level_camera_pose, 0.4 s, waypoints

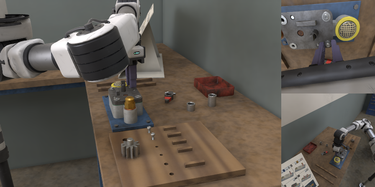R -39 303 887, 0 100 0, -39 0 92, 18. Base. Camera 383, -1 36 93, 100 3 0
R490576472500600500461500592018 B500500500

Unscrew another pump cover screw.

R490576472500600500546500589018
